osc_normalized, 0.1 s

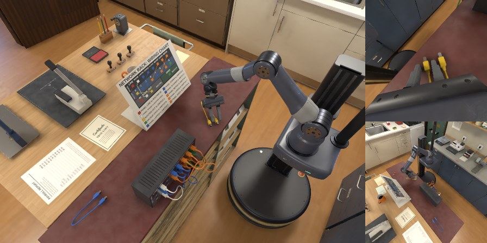R 190 -437 899, 40 55 -73, 81 -59 0, 29. Base. Camera 950 -124 2005, -47 -33 -82, -58 81 0

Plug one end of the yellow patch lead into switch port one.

[-0.002, 0.000, -0.002, 0.000, 0.000, 0.000, 1.00, 0.000, 0.000, 0.000]
